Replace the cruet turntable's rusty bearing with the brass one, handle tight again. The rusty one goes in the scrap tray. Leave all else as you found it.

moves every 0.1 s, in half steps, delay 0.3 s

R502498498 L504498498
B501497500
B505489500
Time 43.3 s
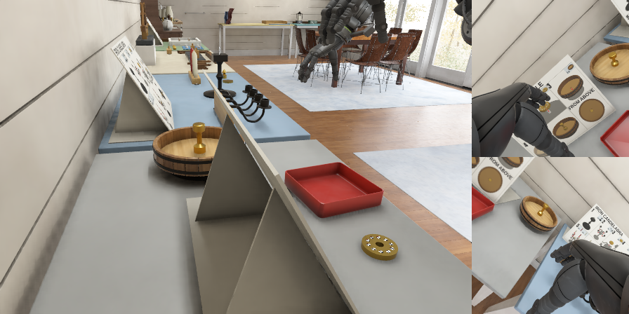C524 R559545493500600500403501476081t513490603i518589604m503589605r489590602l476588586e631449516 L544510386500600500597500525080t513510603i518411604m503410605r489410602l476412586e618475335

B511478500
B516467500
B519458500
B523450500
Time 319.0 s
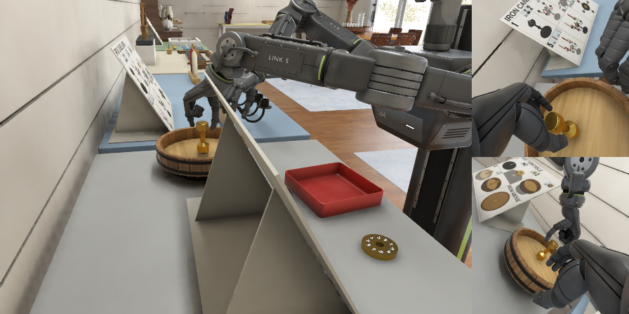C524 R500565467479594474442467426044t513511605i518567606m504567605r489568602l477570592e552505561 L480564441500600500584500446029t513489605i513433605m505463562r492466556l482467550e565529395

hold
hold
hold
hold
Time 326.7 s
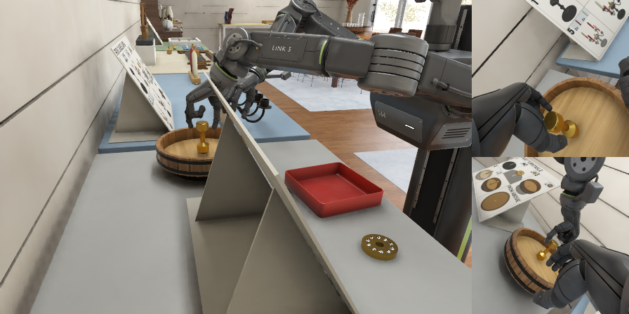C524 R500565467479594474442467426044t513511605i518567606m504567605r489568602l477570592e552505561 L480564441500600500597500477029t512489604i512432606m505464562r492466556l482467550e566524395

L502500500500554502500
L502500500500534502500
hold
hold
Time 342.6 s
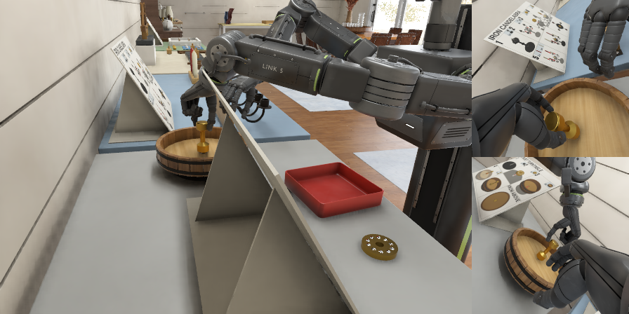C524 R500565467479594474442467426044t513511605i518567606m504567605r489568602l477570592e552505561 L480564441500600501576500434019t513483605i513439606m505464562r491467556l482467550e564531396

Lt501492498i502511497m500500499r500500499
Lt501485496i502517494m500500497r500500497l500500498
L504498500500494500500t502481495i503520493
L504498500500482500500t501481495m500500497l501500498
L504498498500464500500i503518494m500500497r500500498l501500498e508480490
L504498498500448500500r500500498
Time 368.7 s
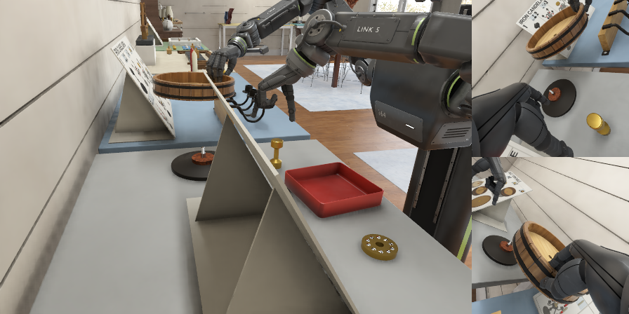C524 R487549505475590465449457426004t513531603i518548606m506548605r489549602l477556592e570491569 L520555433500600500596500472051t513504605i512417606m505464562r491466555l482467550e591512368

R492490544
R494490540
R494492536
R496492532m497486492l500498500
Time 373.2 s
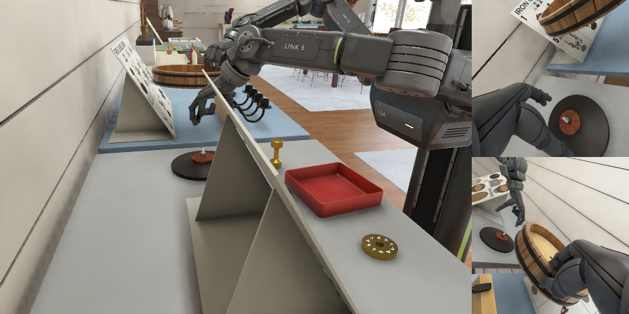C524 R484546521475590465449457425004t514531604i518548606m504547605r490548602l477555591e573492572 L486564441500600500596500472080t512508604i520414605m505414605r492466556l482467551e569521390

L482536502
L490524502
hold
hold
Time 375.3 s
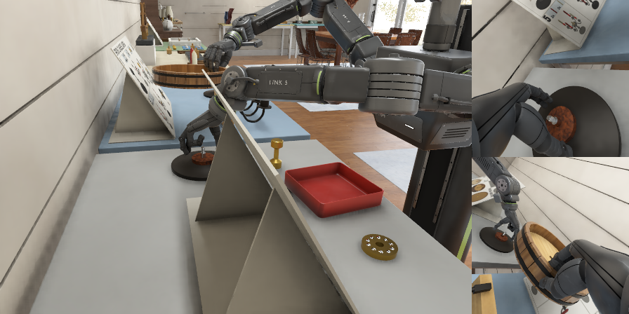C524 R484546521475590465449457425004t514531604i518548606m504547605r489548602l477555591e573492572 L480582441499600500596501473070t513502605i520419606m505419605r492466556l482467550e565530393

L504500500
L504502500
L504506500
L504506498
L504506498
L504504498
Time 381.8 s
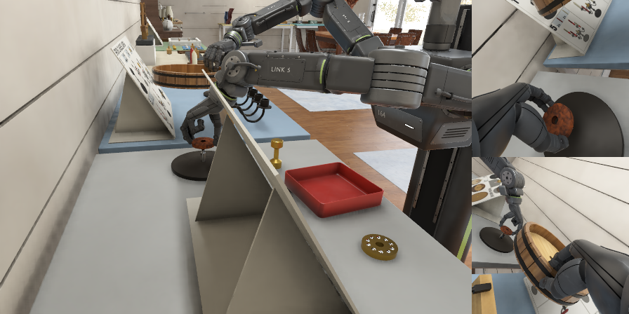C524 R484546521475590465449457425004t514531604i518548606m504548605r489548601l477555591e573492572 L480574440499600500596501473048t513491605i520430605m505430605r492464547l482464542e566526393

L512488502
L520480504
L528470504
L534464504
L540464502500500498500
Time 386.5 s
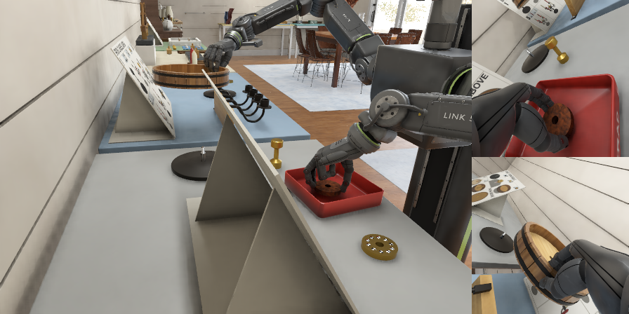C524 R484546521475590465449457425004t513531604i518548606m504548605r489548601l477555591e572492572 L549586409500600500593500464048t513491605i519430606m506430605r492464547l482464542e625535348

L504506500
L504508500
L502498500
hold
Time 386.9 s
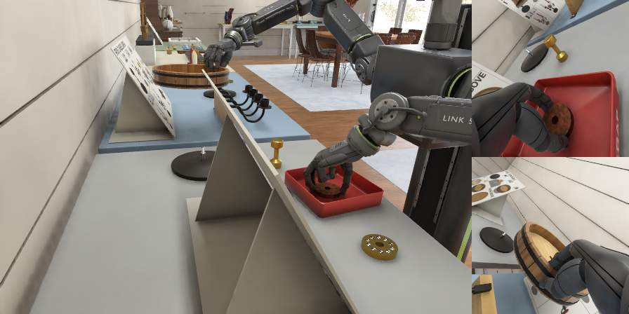C524 R484546521475590465449457425004t513531604i518548606m504548605r489548601l477555591e572492572 L549587409500600500593501464048t513491605i519430606m506430605r492464547l482464542e625535348

hold
hold
hold
hold
Lt501481497i499510499m500509498
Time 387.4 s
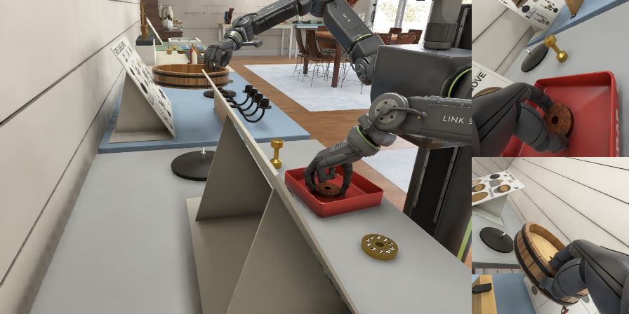C524 R484546521475590465449457425004t513531604i518548606m504548605r489548601l477555591e572492572 L549587409500600500593500464051t513493605i520428606m505429606r492464547l482464542e625535348

Lt500493500i500504500m500504500
Lt500501500i500499500m500499500
Rt504546464i496464475l501498500 Lt500501500
Lt500501500i499498500m500498500
Lt500502500i500498500m500498500
Lt500505500i500495500m500495500r500500501l500500501
Lt500510500i500490500m500490500r500500503l500501503
Lt500508500i500493500m500492500r500501503l501502504
Lr500502505l501502505
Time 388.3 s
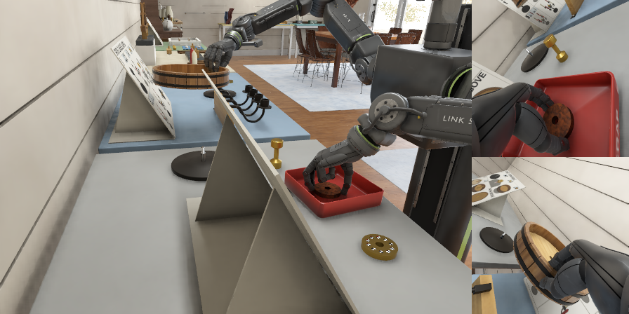C524 R484546521475590465449457425004t513531604i518548606m504548605r489548601l478555591e572492572 L549587409500600500593500464056t513495605i519426606m505427606r492464547l482464543e625535348

Li501500500r500501504
Lr500501504l500500502
Ri496464474m500489494l499499500 Lr500500502l500500501
Lr500500502l500500501
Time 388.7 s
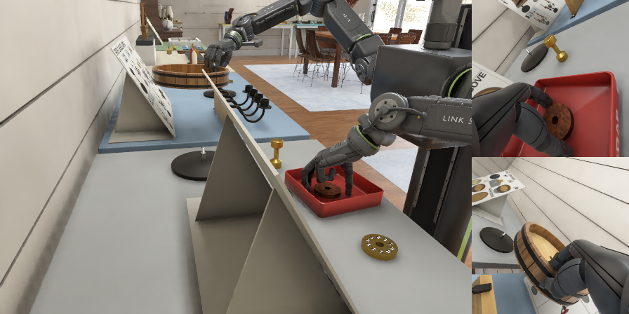C524 R484546521475590465449457425004t513531604i518548606m504548605r489548601l478555591e572492572 L549587409500600500593500464071t513503605i519419606m505419606r492466553l482467548e625535348

Ll500501501
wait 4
L502500502
hold
hold
hold
L502484500
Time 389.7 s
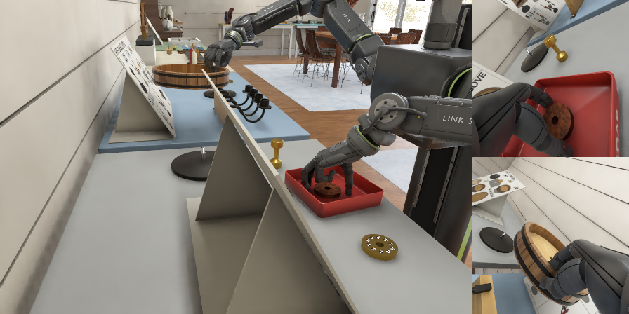C524 R484546521475590465449457425004t513531604i518548606m502547605r489548601l477556592e572492572 L549587409500600500593500464071t513503605i520419606m505419606r492466556l482467550e625535348

L502470500
L502454498
L502450496
L504454488
L508460478
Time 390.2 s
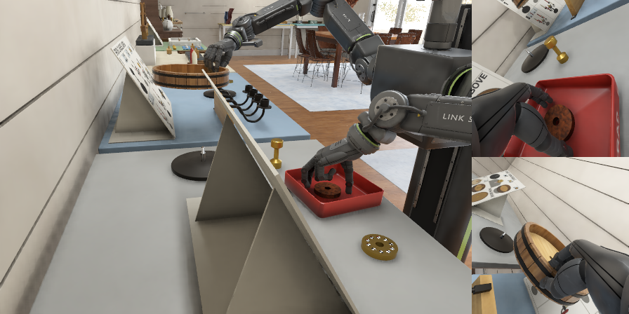C524 R484546521475590465449457425004t513531604i518548606m502547605r489548601l477556592e572492572 L549584409500600500593500465071t513503605i520419606m505419606r492466556l482467550e625534348

L514468458500498500500
L518470440
L524476422500496500500
L526480414500496500500
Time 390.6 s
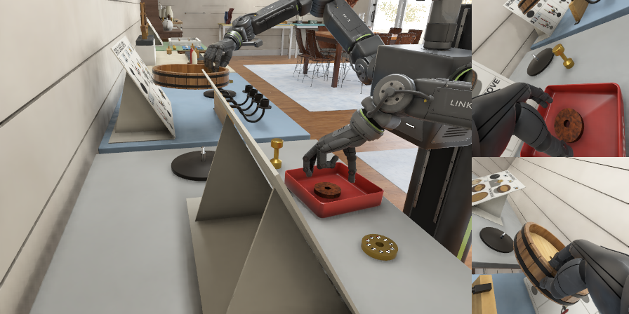C524 R484546521475590465449457425004t513531604i518548606m502547605r489548601l477556592e572492572 L550577407500600500594500465071t513503605i520419606m505419606r492466556l482467550e629534348

Rr502492496l499498500 L526488412500496500500
L526496412500496500500
L524502412500494500500
L524506412500494500500
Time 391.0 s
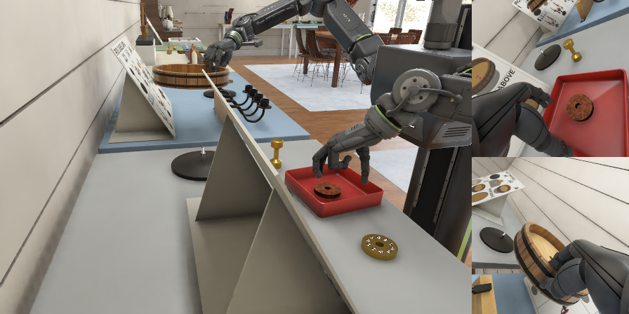C524 R484546521475590465449457425004t513531604i518548606m502548605r489548601l477556592e572492572 L553574394500600501594501466071t513503605i520419606m505419606r492466556l482467550e640538347

L522510416500494500500
Rr500493496l500497499 L520516422500494500500
L520518430498494500500
L518518438
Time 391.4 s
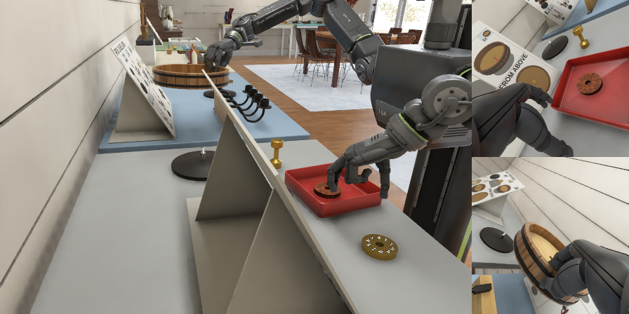C524 R484546521475590465449457425004t513531604i518548606m502548605r491548601l476556592e572492572 L556574380499600501595501469071t513503605i520419606m505419606r492466556l482467550e649541348

L516522448
L512526460
L510534470
L510534480e508512504
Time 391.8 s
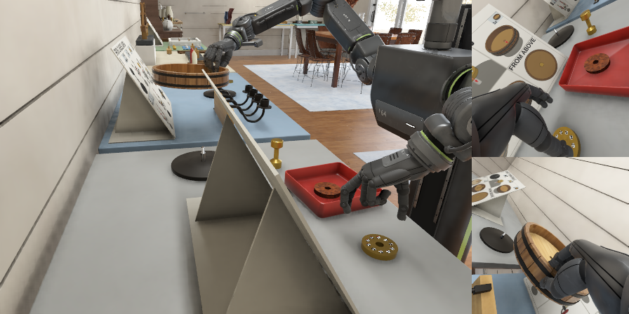C524 R484546521475590465449457425004t513531604i518548606m502548605r490548601l477555591e572492572 L559577368499600501596501472071t513503605i520419606m505419606r492466556l482467550e654544349

L506526488
hold
hold
hold
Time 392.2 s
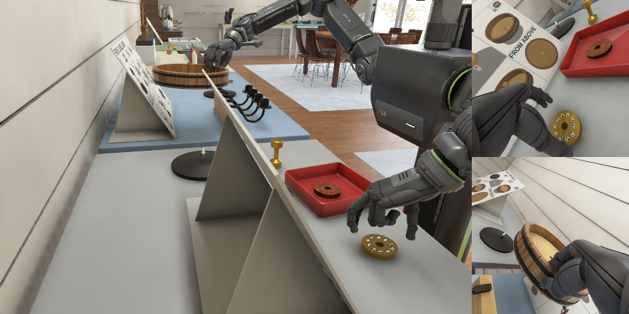C524 R484546521475590465449457425004t513531604i518548606m502548605r490548601l477555591e572492572 L560583363499600501596501472071t513503605i520419606m505419606r492466556l482467550e656545350

hold
L504502502
L504504504
L504506506
L504508506
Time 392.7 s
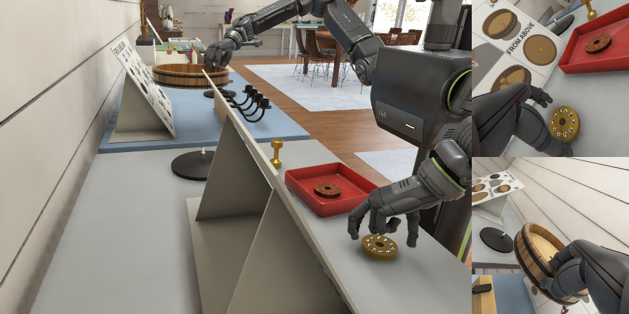C524 R484546521475590465449457425004t513531604i518548606m502548605r490548601l477555591e572492572 L560584363499600500596501472071t513503605i520419606m505419606r492466556l482467550e656545350

L504510504500498500500
L506510504
Rr500494497 L506508504
L504506506
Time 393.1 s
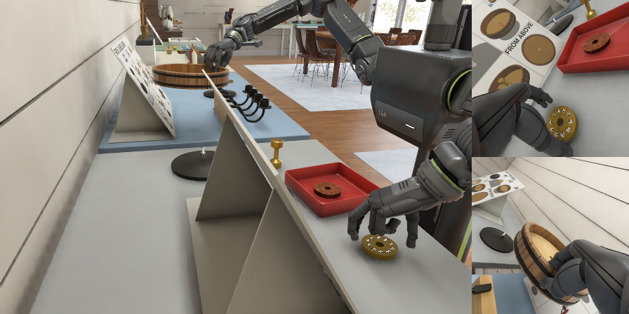C524 R484546521475590465449457425004t513531604i518548606m502548605r490548601l477555591e572492572 L560585363499600500596501472071t513503605i520419606m505419606r492466556l482467550e656546350

L504504504
hold
hold
hold
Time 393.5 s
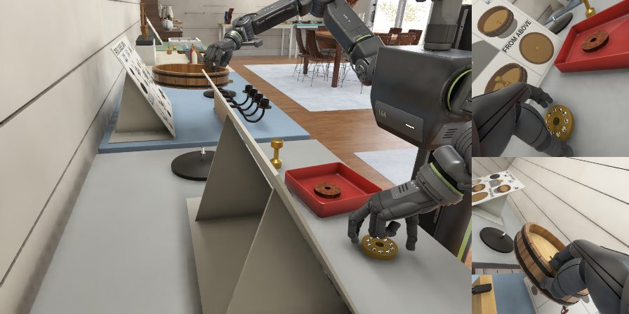C524 R484546521475590465449457425004t513531604i518548606m502548605r489549601l477555591e572492572 L561587364500600500596500473071t513503605i520419606m505419606r492466556l482467550e657546350

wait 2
L500500500
L500502500
hold
L502504502
L502504502
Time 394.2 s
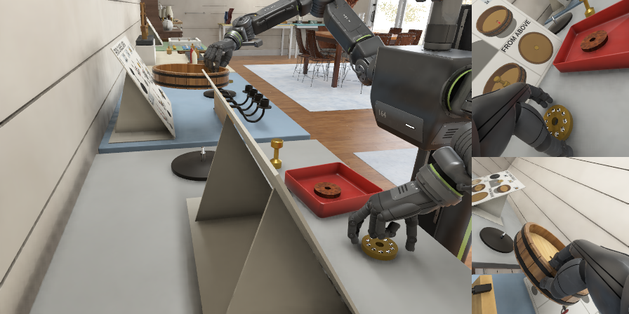C524 R484546521475590465449457425004t513531604i518548606m502548605r489549601l477555591e572492572 L561587364500600500596501473071t513503605i520419606m505419606r492466556l482467550e656546350

L502504502
L502504500
hold
hold
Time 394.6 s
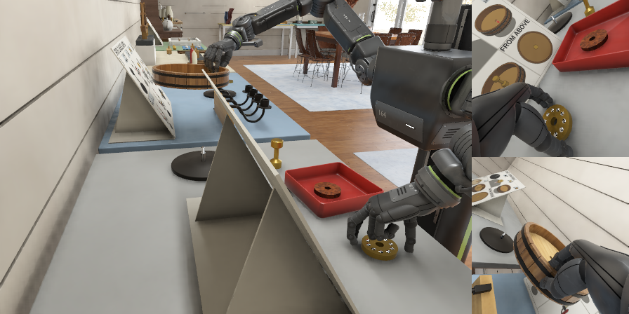C524 R484546521475590465449457425004t513531604i518548606m502548605r489549601l477555591e572492572 L561588364500600500596501473071t513503605i520419606m505419606r492466556l482467550e656546350

hold
Lt500498500i500501500m500502500
Lt500496500i500504500m500504500
Rm502488494r501494498l499498500 Lm500504500
Lt499496500i500503500m500504500
Lt499497500i500503500m500505500
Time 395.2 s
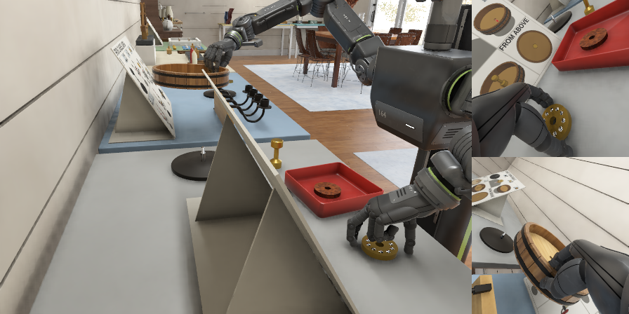C524 R484546521475590465449457425004t513531604i518548606m502548605r489549601l477555591e572492572 L561588364500600500596501473069t513502605i520420606m505420606r492466556l482467550e656546350

Rm499490495r501493497l500497500 Lt500497500i500503500m500505500
Lt500497500i500503500m500505500
Lt500497500i500503500m500505500
Rm501488493l500496499 Lt500497500i500503500m500500499
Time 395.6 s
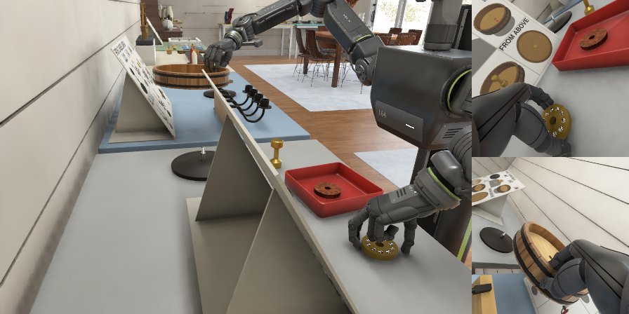C524 R484546521475590465449457425004t513531604i518548606m505548605r490549602l476556592e572492572 L561588364500600500596501473060t512497605i520424606m505426606r492466556l482467550e656546350

Lt500497500i500504500
Lt500497500
Ri496463473m500490494 Lt500501500i500504500
Lt500501500i500499500
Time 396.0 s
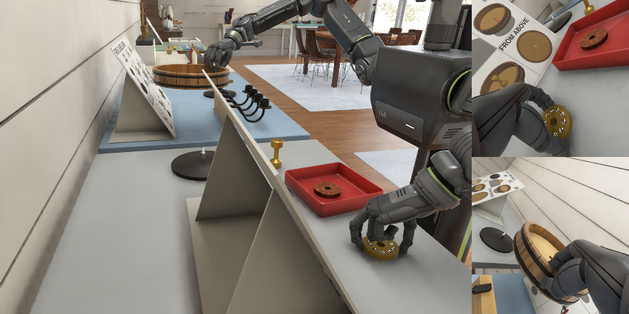C524 R484546521475590465449457425004t513531604i518548606m504548605r490549601l477555592e572492572 L561588364500600500596501473053t513494605i520428606m505428605r492466556l482467550e656546350

Lt500492500i499503500m500505500r500500499
Lt501482498i499507499m500509499r500500497l500500498
Lt501477497i499511499m500511499l501500498
hold
Lt501477496i499513498m500513498r500500498l501500498
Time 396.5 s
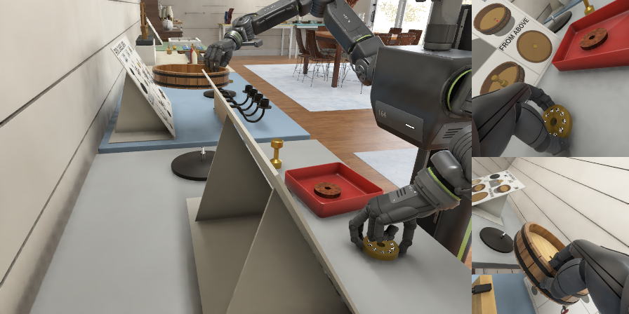C524 R484546521475590465449457425004t513531604i518548606m505548605r490549601l477555591e572492572 L561588364500600500596501473049t513491605i520430605m505429605r492466554l482467549e656546350

Lr500500498
Lr500500498l500500498
Lr500500498l500500498
L504492502
L504478504m500511498r500500498l500499498
L502466504
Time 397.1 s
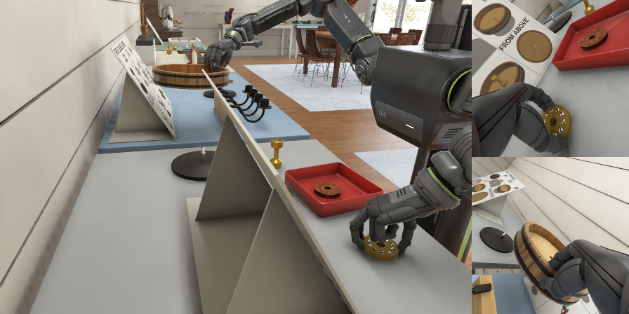C524 R484546521475590465449457425004t513531604i518548606m505548605r490549601l477555591e572492572 L561588364500600500596501473048t512491605i520431605m505430605r492466551l483467546e656546350

L502460504
L500458506t502476496r499499499l500499499
L500458510
Rm499490495l501497499 L496460516
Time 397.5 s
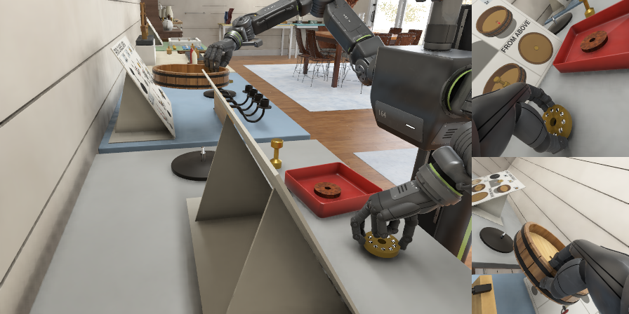C524 R484546521475590465449457425004t513531604i518548606m505548605r490549601l477555591e572492572 L561585364499600500596501473048t512492605i520432605m506430605r492466549l482467544e656545350

L492462526500502500500
L488466538r500499499l500499500
L484468550500504500500
L480468560
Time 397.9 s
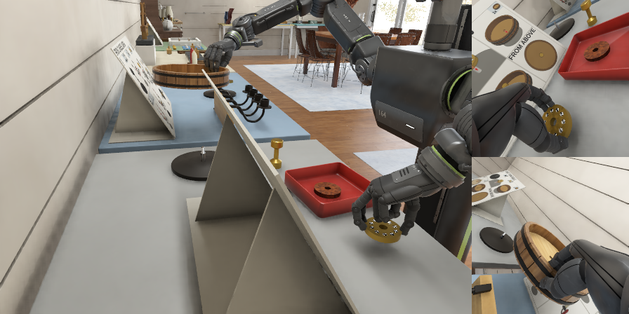C524 R484546521475590465449457425004t513531604i518548606m505548605r490549601l477555591e572492572 L560579366499600500596501473048t513492605i520432605m506430605r491466548l482466543e655545350

Rt505545464m499489494l500498500 L476470570500504500500
L472470578500504500500
L468472582e438464492
L468474582
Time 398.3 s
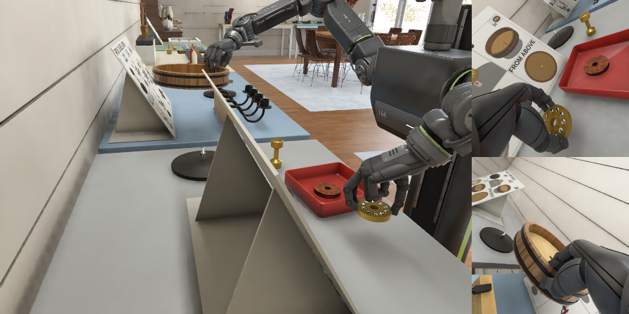C524 R484546521475590465449457425004t513531603i518548606m505548605r490549601l478555591e572492572 L557574374500600500596500471048t513492605i520432605m506430605r491465547l482465543e649542348

L466476578500502502500
L466480574e432462500
L464480572
L460478572
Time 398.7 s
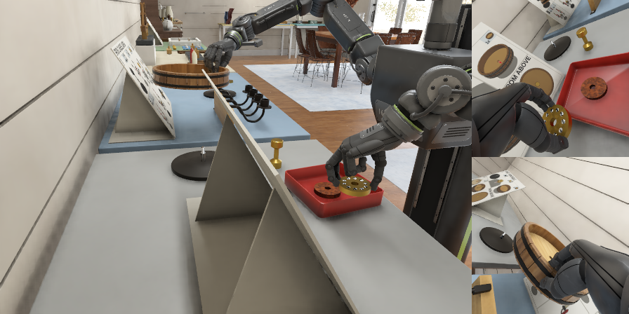C524 R484546521475590465449457425004t513531603i518548606m502548605r490549601l477556591e572492572 L552570387500600500595500470048t513492605i520432605m506430605r491465547l482465543e639536347

L456478572
L454476574502500500500
L452478574
L452480576e414458530
